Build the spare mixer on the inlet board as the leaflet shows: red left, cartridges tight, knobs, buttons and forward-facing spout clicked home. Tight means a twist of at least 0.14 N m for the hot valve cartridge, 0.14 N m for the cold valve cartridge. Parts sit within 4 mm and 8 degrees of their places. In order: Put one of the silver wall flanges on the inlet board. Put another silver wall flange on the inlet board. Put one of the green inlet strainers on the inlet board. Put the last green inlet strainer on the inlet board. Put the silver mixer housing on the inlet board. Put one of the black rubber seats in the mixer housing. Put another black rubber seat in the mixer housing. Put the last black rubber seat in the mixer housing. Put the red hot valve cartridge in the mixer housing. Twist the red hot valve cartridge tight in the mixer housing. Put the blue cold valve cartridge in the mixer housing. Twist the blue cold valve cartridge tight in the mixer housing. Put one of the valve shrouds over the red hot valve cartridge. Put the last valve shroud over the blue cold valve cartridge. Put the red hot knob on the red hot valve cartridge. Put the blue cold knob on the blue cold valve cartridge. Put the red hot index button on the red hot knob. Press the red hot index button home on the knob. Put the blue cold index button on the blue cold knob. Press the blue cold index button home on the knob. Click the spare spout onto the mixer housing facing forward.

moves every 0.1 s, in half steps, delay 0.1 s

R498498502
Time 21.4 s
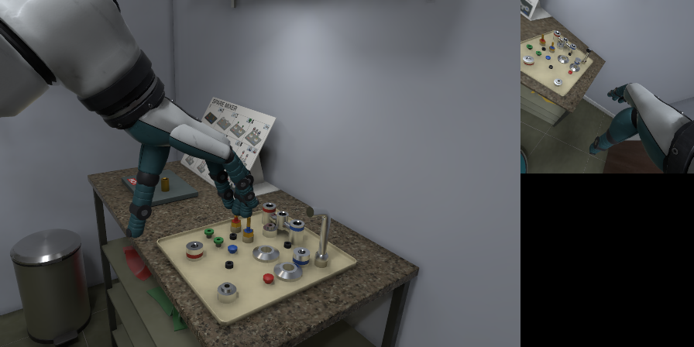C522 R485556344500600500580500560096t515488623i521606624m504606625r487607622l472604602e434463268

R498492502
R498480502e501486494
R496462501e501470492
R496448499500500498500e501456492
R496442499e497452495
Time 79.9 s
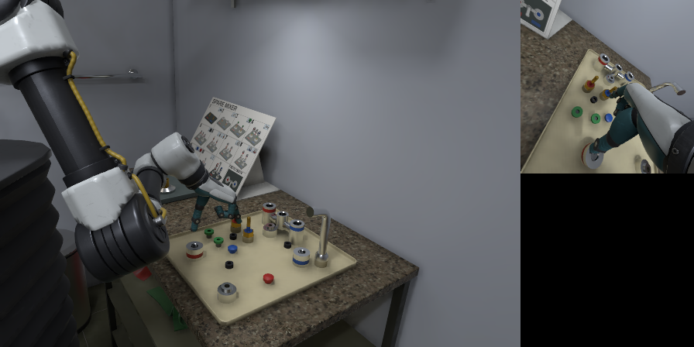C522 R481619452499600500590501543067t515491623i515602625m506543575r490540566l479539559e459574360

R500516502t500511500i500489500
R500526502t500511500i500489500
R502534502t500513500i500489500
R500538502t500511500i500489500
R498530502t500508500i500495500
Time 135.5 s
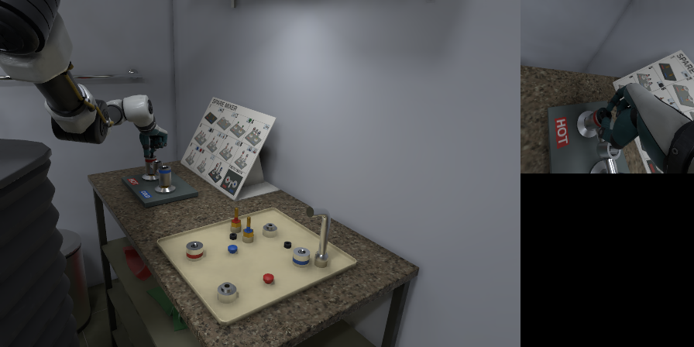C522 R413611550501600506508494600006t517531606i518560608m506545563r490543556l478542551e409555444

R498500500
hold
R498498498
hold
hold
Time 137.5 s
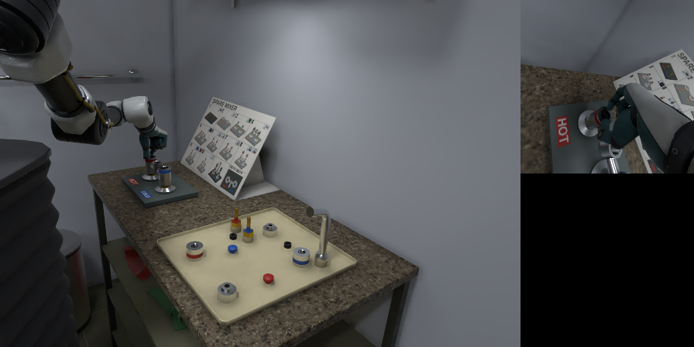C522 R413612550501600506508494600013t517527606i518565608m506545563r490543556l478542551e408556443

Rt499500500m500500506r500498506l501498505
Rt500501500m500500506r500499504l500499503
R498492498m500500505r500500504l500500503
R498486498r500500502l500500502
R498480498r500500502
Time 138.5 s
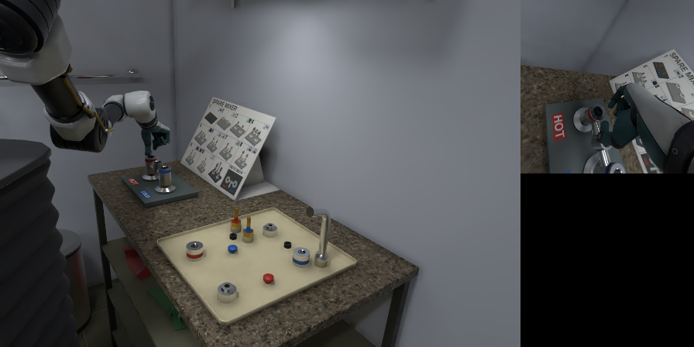C522 R417607546501600506510494599016t517525607i517569608m506544574r490540565l479539559e410560439

R577496430500546500500
R580498429498558500500
R584498425498556500500
R589496422500548500500
R593498419500544500500
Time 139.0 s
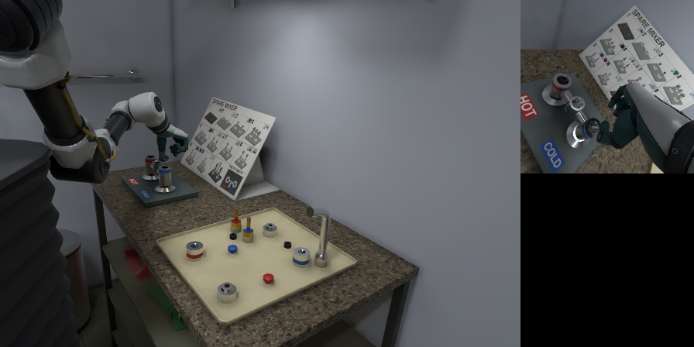C522 R438606529502600506547494588016t517525607i517569608m506544574r490540566l479539559e415572426

R594498417498546498500
R593496419498546498500
R593496419498546500500
R591498421500544500500
R591498421500544500500
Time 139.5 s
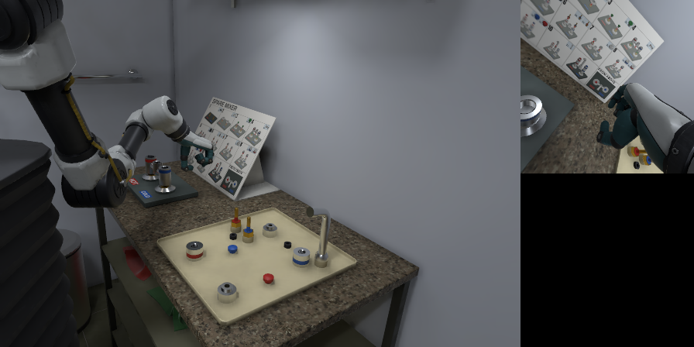C522 R462606508504600504578494562016t517525607i517569608m506544574r490540566l479539559e428579413

R593496419498546500500
R595496419498546500500
R593496419498544500500
R593496419498544500500
R593496419498544498500
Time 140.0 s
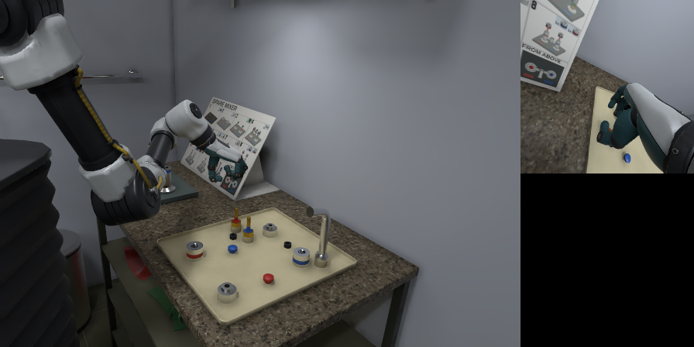C522 R487606487505600502596494527016t517525607i517569608m506544574r490540566l479539559e447579402

R591498421500546498500
R589498422500552500500
R584498427498556500500
R581502431498554500500
R574514436500546500500
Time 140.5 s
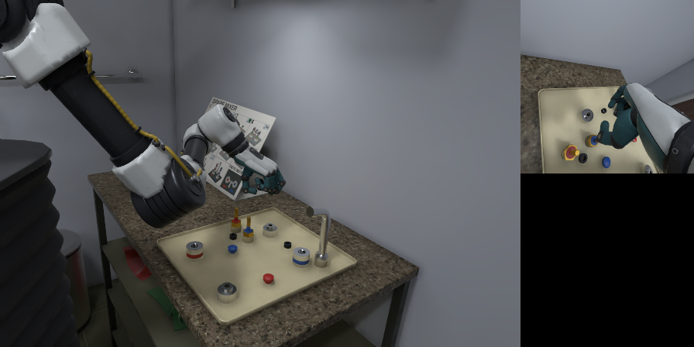C522 R511606466506600500598494483016t517525607i517569608m506544574r490540566l479539559e468571392

R565536442500534500500
R548554456498522500500
R527562474498516500500
R505556493500514500500
R496536501500510498500
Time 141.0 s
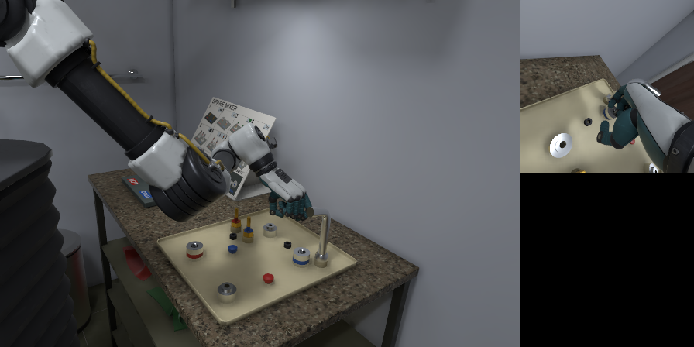C522 R526617453505600497590494456016t517525607i517569608m506544574r490540566l479539559e474566389

R495520503
hold
R498500500500500500500
hold
hold
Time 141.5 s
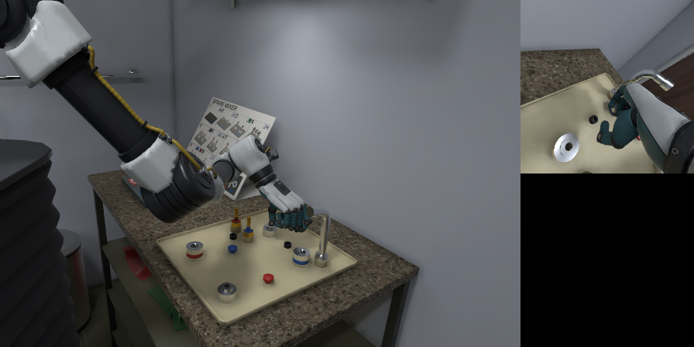C522 R526623454505600497587494452016t517525607i517569608m506544574r490540566l479539559e471569392

hold
hold
hold
R500496502
hold
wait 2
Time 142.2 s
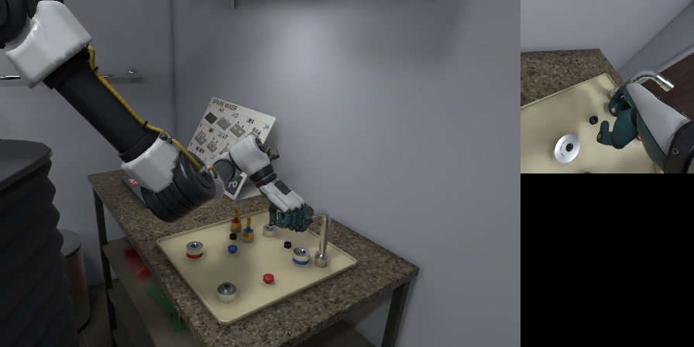C522 R526623454505600497587494452016t517525607i517569608m506544574r490540566l479539559e471569392

R498512502
R497530504
R497544504
R498544502
R500536500
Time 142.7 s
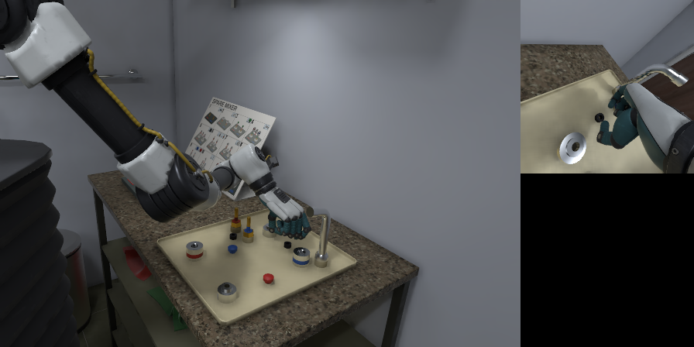C522 R526631455505600497587494452016t517525607i517569608m506544574r490540566l479539559e467571396

R498524500
R498512500
R498506500
hold
hold
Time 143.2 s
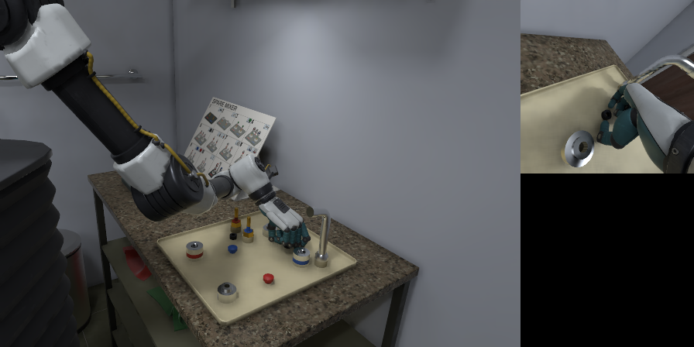C522 R526636455505600497587494452016t517525607i517569608m506544574r490540566l479539559e465572398

hold
Rt500505500i500495500
hold
Ri500495500
Ri501495500
Ri500495500
Rt501502500i501495500
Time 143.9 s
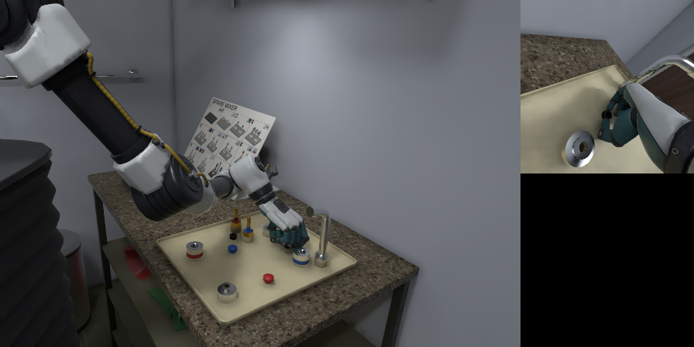C522 R526636455505600497587494452008t517530607i518563608m506544574r490540566l479539559e465572398

Rt500502500i500499500
Rt500501499i500498499m500500499
Rt501503497i501496497m500500497r500500498l500500498
Rt501504497i501495497r500500497
Rt500505498i501494497m500500497r500500497l500500497
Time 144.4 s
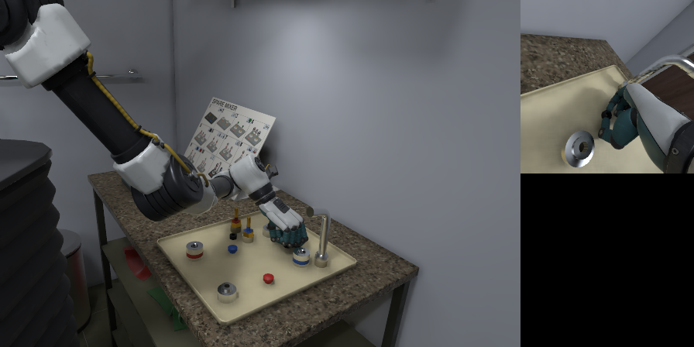C522 R526636455506600497587494452006t518531606i518560608m506544572r490540565l479539558e465572397

Rm500500497r500500497
Ri501494498m500500497r500500497l501501498
Rm500500497r500500497l501501498
hold
R498492500m500500497r500501497l500500498
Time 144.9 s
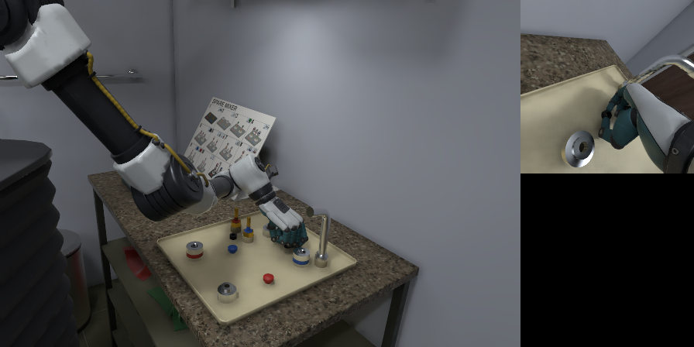C522 R526636455505600497587494452006t518532606i518560608m507544568r490540560l479540554e465572398

R498484500
R498466498500496500500m500500497l500500498
R498448498500490500500
R498424500500484500500m500501498r499501499l500501499
R496402499500478500500
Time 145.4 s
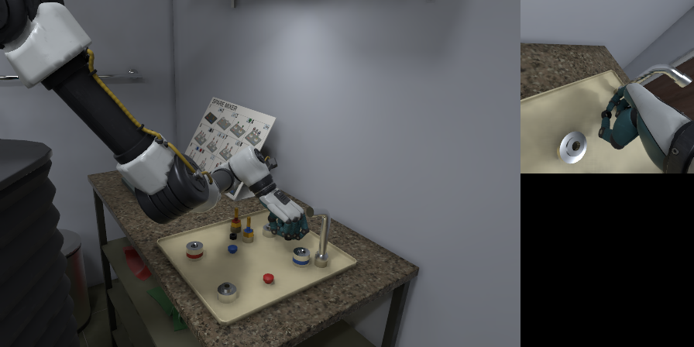C522 R526626455506600498590494458006t517532607i518561608m507544564r490541557l479541552e470569392

R484394511500476500500
R460400530500474500500r500501499l500501499
R439422548500468502500
R427450558498456502500
R419476565498446500500
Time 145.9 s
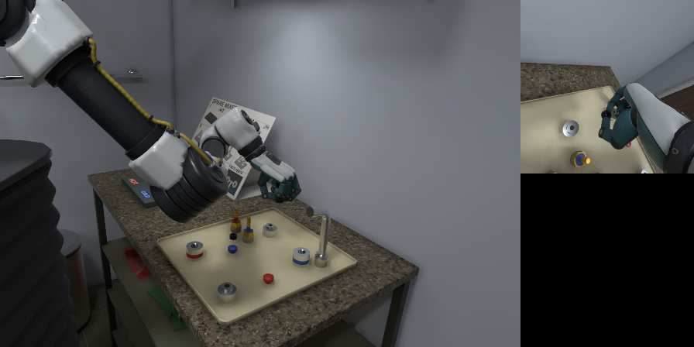C522 R516604463506600499599494485006t517532607i518561608m507545563r490542556l478542551e474566388

R415490570500444500500
R410496572500446500500
R408496573500450500500
R403498576502454500500
R403498576502456500500
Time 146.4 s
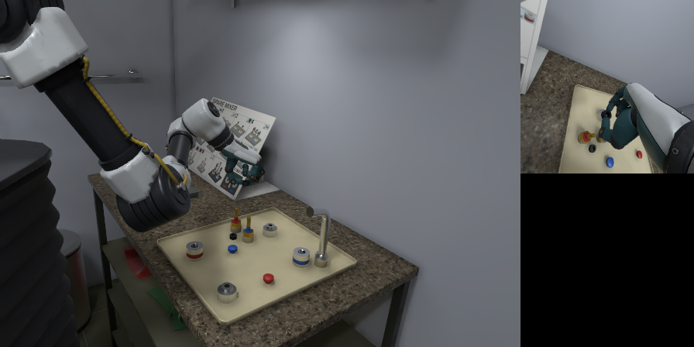C522 R495603480506600501596494527006t517532607i518561608m507545563r490542556l478542551e460575394

R406498575500456500500
R406498575500456500500
R406498575502454500500
R406498575502454500500
R406496575502456500500
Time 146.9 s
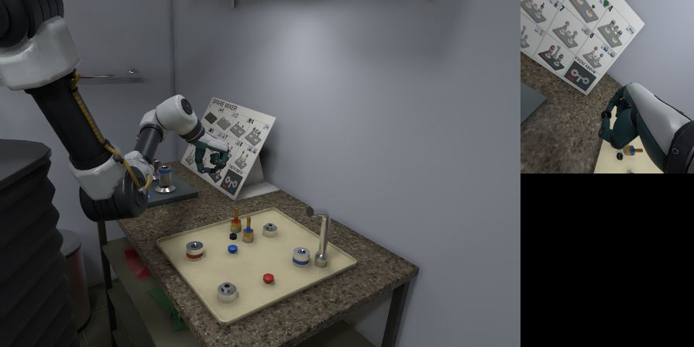C522 R470604500505600503577494563006t517532607i518561608m507545563r490542556l478542551e438580406

R406496575502456500500
R404496574500456500500
R406498575500456500500
R408496573502450500500
R413498568502442502500
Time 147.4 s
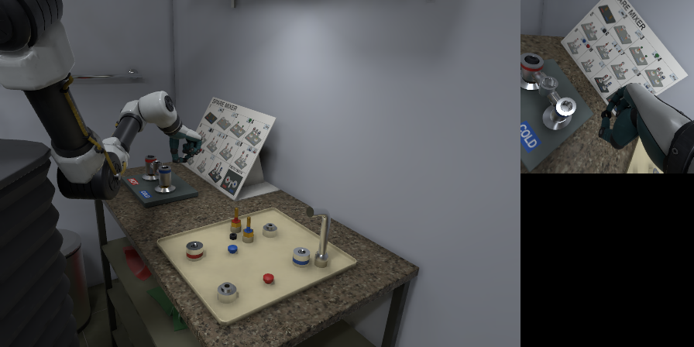C522 R446604521503600505546494588006t517532607i518561608m507545563r490542556l478542551e422577419

R420498561502444502500
R425498558502456500500
R432502551502474500500
R442506543500486500500
R461510528500494500500
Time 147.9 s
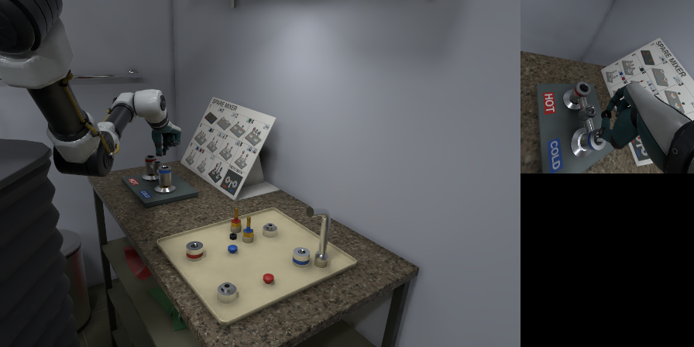C522 R426604536501600506510494599006t517532607i518561608m507545563r490542556l478542551e415569430

R484514511502496500500
R496512499
R501504496
hold
hold
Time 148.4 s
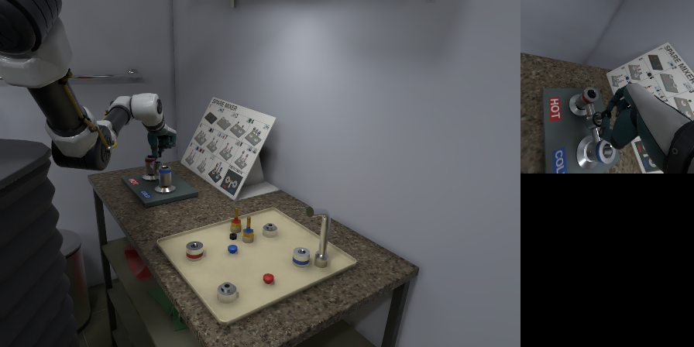C522 R423607539501600506508494599006t517532607i518561608m507545563r490542556l478542551e413567433

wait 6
R499496496
hold
hold
hold
R496498497
R497502495
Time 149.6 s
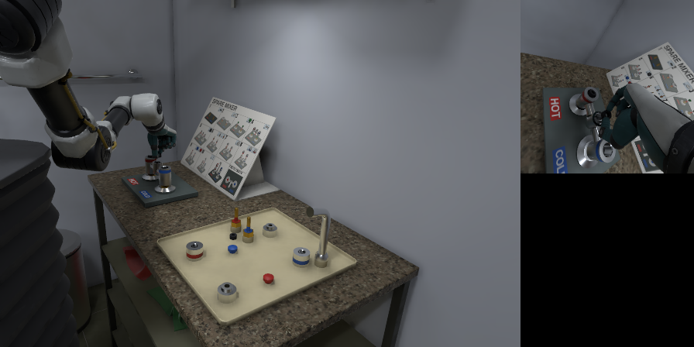C522 R423607539501600506508494599006t517532607i518561608m507545563r490542556l478542551e413567433

R495506493
R495506493
R495504495
R495504495
R495504495
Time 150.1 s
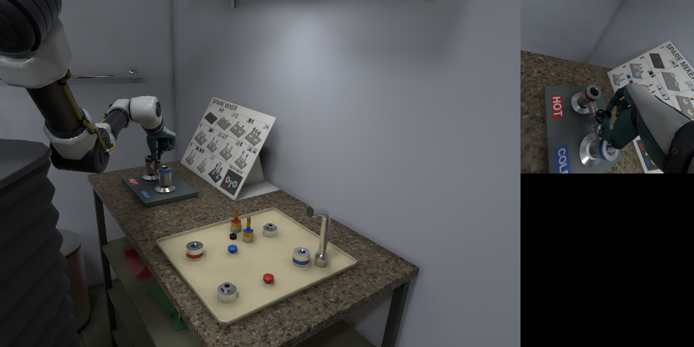C522 R423609538501600506508494599006t517532607i518561608m507545563r490542556l478542551e413568432

R496502497
R498502498
R498502498
R498502498
R498502498
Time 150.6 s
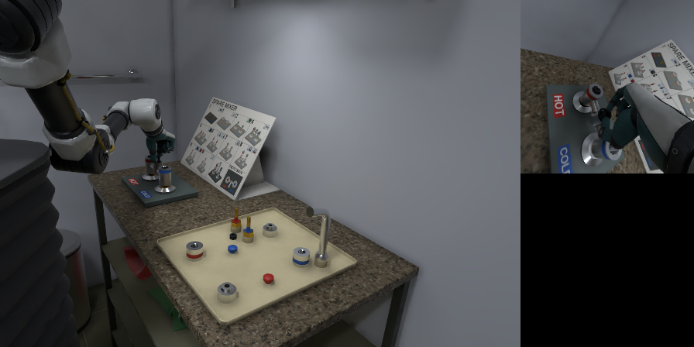C522 R422611538501600506508494599006t517532607i518561608m507545563r490542556l478542551e412568431

R498502498
R498502498498498500500
hold
R498500498500500500500
hold
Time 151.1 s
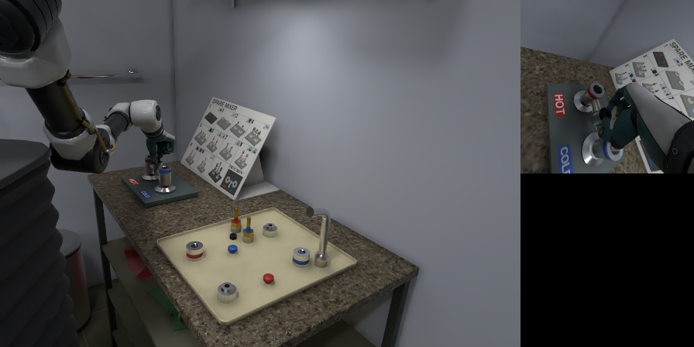C522 R422612538501600506507494600006t517532606i518561608m507545563r490542556l478542551e413568432

R498496498
hold
hold
hold
hold
hold
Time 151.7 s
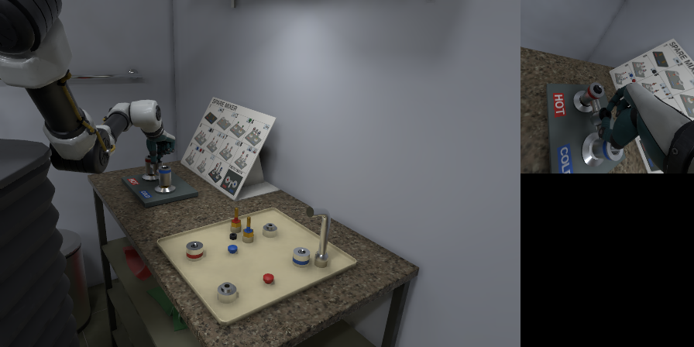C522 R422612538501600506507494600006t517532606i518561608m507545563r490542556l478542551e413568432

hold
R498498498
hold
hold
R498498498
hold
hold
Ri501493496r500501500
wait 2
R498496498
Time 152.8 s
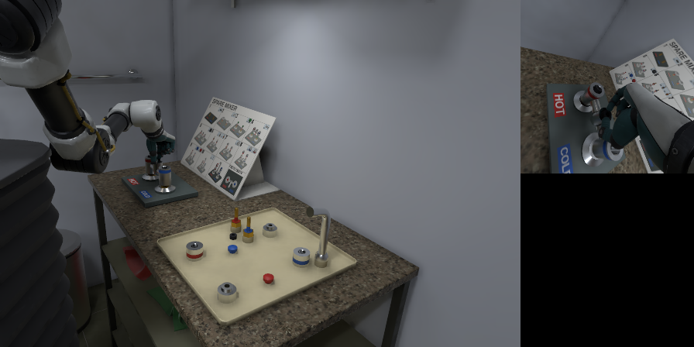C522 R422612538501600506507494600006t518532606i518561608m507545563r490543556l478542551e413568432

R498492498
R498488498
R498488500
R496492501
hold
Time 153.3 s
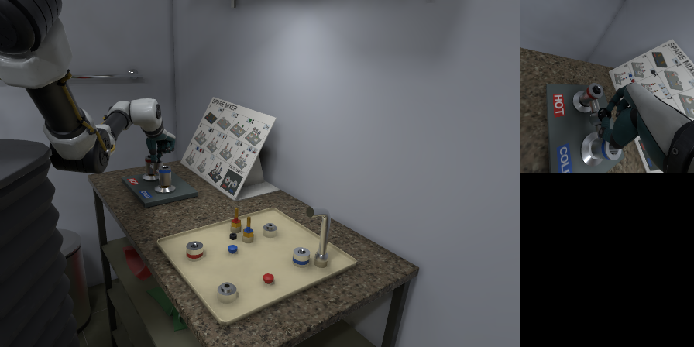C522 R422611538501600506507494600006t518532606i518561608m507545563r490543556l478542551e413568432

hold
R498498498
R498500498
R498502498
R498502498
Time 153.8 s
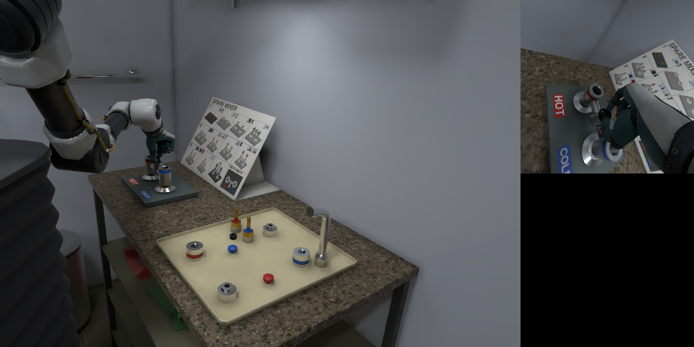C522 R422611538501600506507494600006t518532606i518561608m507545563r490543556l478542551e412568432

R498502498
R498502498
hold
hold
hold
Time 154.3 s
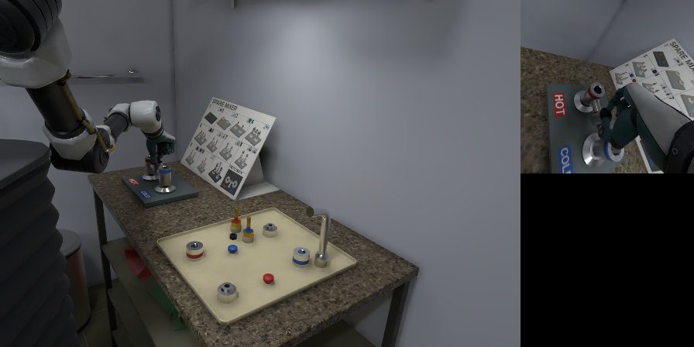C522 R422612538501600506507494600006t518532606i518561608m507545563r490543556l478542551e412568432

Rt500503499i501495498
Rt500501500i500498500
Rt500499500i500501500
Rt500496500i500504499
Rt500494500i500506499m500500501
Rt499492500i499508500m500499505r500500503l500499501
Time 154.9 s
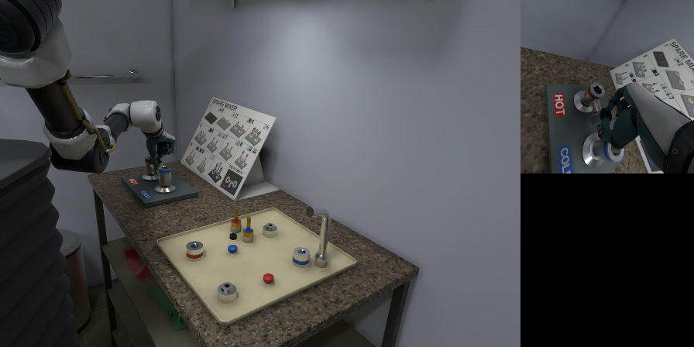C522 R422612538501600506507494600010t517529606i518563608m507545563r490543556l478542551e412568432

Ri499505500m500500506r500499504l501498505
Rt499496500m500500506r500498507l500498504
Rt500501500m500500506l501498505
R498492500r500500503l500499504
R498486500m500499503r500500502l500500504
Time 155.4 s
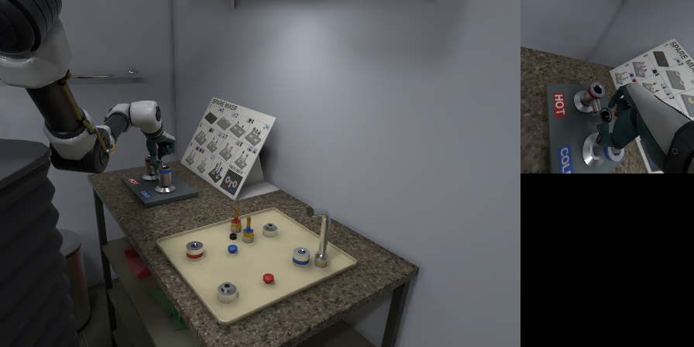C522 R422612538501600506507494600019t517523606i517569607m507544572r490541563l479539557e412568432

R498480498r500500502l500500502
R501478494
R512476480500506500500r500499501
R522476465502516500500
R530484457504536503500
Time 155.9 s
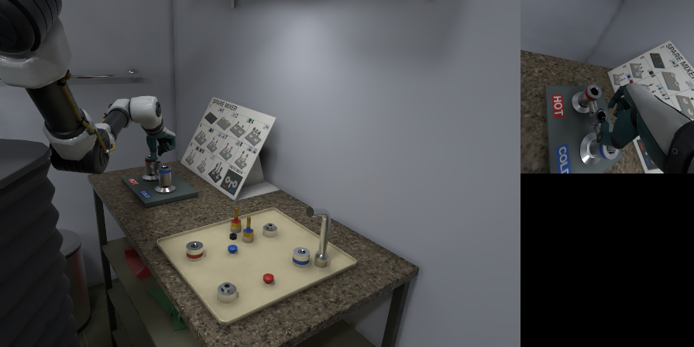C522 R423608537501600506509494599017t517525606i517569607m507543574r490541566l478539559e413568431

R530492455506554503500
R530496455508566503500
R531498453508570503500
R535496449508572503500
R540498446508572503500
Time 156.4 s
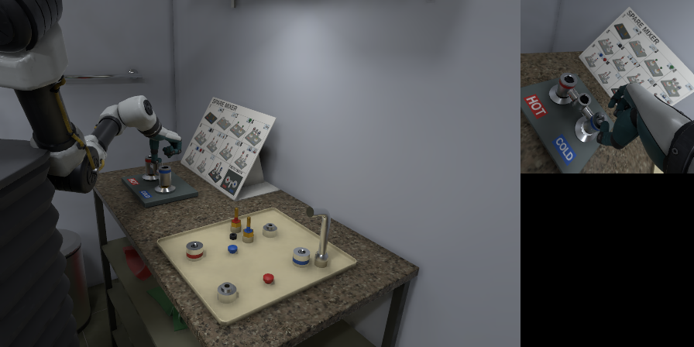C522 R433607524502599512558490580017t517525606i517569607m507543574r490540566l478539559e409575420

R543498441508572501500
R543498439506572501500
R541500440506574503500
R540500446508574503500
R535502453508574503500
